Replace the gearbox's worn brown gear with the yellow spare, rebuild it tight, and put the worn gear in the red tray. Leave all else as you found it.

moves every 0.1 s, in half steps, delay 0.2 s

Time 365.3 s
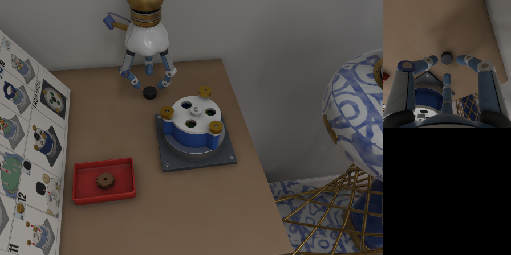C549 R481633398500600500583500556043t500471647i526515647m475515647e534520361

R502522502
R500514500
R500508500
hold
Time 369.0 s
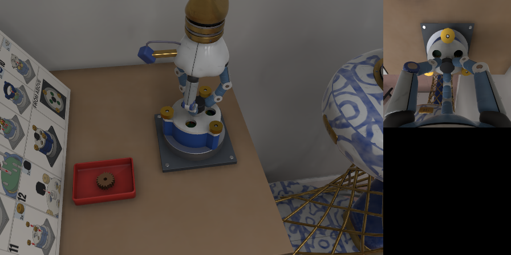C549 R506617364500600500534500594025t500480646i517510646m482510646e560494349

hold
R498502502
R498504502
R500506500
R500508500i481487488m520490489
R500508500
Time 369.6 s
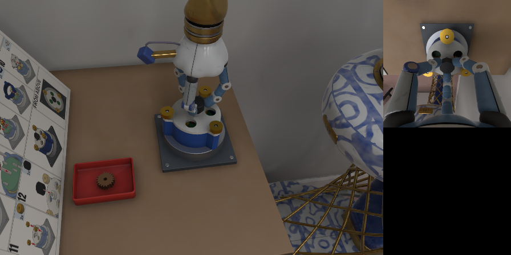C549 R506617364500600500534500594025t500480646i517510646m482510646e560495349

R500508500
R500510500
R500510500
R500500500
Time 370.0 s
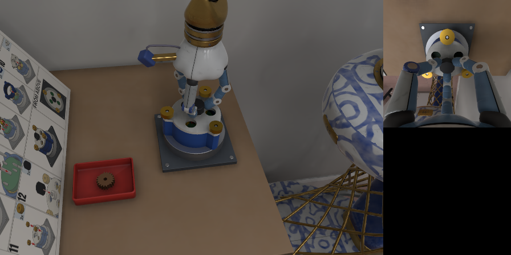C549 R506619364500600500534500594025t500480646i518510646m482510646e559495349

hold
hold
hold
hold
hold
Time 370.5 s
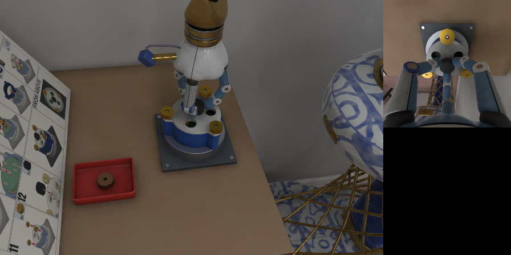C549 R506619364500600500534500594025t500480646i518510646m482510646e559495349

R500496500
R500494500
R500494500
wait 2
R500494500
R500492500
hold
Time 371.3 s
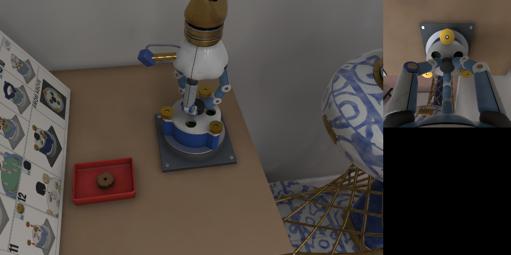C549 R506619364500600500534500594025t500480646i518510646m482510646e559495349

hold
hold
Ri480489489m519490490
hold
R500498500
